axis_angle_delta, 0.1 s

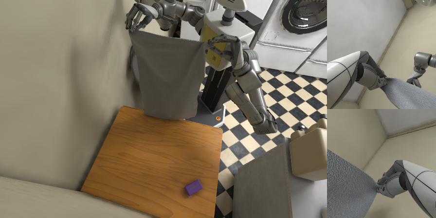R 650 12 1461, 86 21 -47, 46 11 88, 0, tips 18 45 134, 26 57 137, 5 45 132, -11 51 132. L 409 255 1461, 74 -65 15, 46 33 -83, 0, tips 17 -41 135, 22 -55 136, 7 -50 135, -11 -52 132. Camera 846 659 1889, -24 -46 -86, -87 49 -2

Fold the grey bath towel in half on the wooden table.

right position: 0.1 -0.1 0.0; rotation: 0.63 -0.48 -0.61 0.1; gripper: 0.0; thumb: 0.3 2.5 -1.1; index: -0.5 -1.9 -0.8; middle: 0.0 -0.1 -0.1; ring: 0.0 0.1 0.0
left position: 0.0 0.0 0.0; thumb: 0.4 -2.9 -1.2; index: 0.0 1.7 -0.7; middle: -0.2 0.6 -0.4; ring: 0.0 0.0 0.0
